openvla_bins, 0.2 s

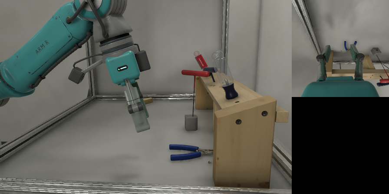R -8 43 457, 30 93 23, -2 -23 97, 58. Camera 243, -4 -98 -21

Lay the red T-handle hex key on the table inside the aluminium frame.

142 117 158 130 123 107 154
